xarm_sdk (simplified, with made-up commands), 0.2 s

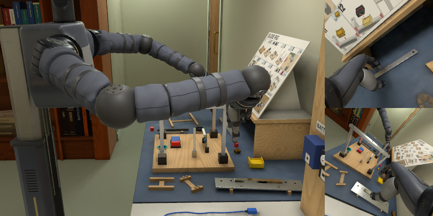R 568 -281 1023, 1 17 -99, 4 98 17, 41, tips 15 8 125, 15 86 126, 6 43 74, -10 40 66, -22 39 59. L 640 276 891, 0 0 -100, -100 -5 0, 35, tips 15 -22 125, 24 -71 125, 6 -72 126, -10 -40 66, -21 -39 59. Base. Camera 362 -1112 1362, 1 95 -30, 100 -2 -2
right.set_servo_cartesian([568.1, -281.2, 1023.4, 170.3, 0.1, 177.9])
right.set_gripper_position(365)
right.move_thumb(15.2, 8.2, 124.6)
right.move_index(14.9, 85.5, 125.6)
right.move_middle(6.2, 43.4, 74.2)
right.move_ring(-9.8, 40.1, 65.9)
right.move_little(-21.5, 38.9, 59.5)
left.set_servo_cartesian([639.8, 276.3, 890.6, -180.0, 0.0, -87.0])
left.set_gripper_position(308)
left.move_thumb(15.1, -21.9, 124.6)
left.move_index(23.8, -71.3, 125.3)
left.move_middle(5.9, -72.0, 125.8)
left.move_ring(-10.0, -40.2, 66.3)
left.move_little(-21.5, -39.3, 59.4)
base.move(0.0, 0.0, 0.0)

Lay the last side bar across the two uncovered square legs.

right.set_servo_cartesian([568.2, -281.0, 1023.3, 170.3, 0.1, 177.9])
right.set_gripper_position(363)
right.move_thumb(15.0, 8.6, 124.6)
right.move_index(14.8, 85.7, 125.6)
right.move_middle(6.2, 43.5, 74.3)
right.move_ring(-9.9, 40.1, 66.3)
right.move_little(-20.5, 39.0, 59.2)
left.set_servo_cartesian([644.2, 276.1, 878.4, -179.9, 0.0, -87.1])
left.move_thumb(14.9, -21.2, 124.5)
left.move_index(23.8, -71.4, 126.0)
left.move_middle(5.9, -71.9, 125.8)
left.move_little(-21.2, -38.7, 58.6)
